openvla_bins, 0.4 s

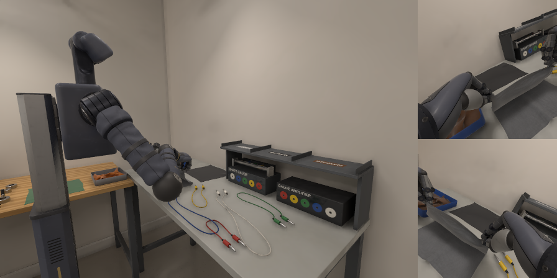R -149 162 1107, -1 80 60, 63 -46 63, 0, tips 13 39 125, 21 49 125, 4 50 126, -13 47 122, -27 49 109. L -279 141 1281, 46 89 -2, -83 42 -36, 0, tips 14 -47 124, 24 -51 126, 4 -49 126, -12 -47 122, -28 -49 109. Base. Camera 432, -2 -99 -15

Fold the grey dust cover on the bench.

112 145 117 139 129 117 0 128 128 128 128 128 128 128 128 128 128 128 128 128 128 128 110 145 117 136 129 114 0 128 128 128 128 128 128 128 128 128 128 128 128 128 128 128 128 128 128
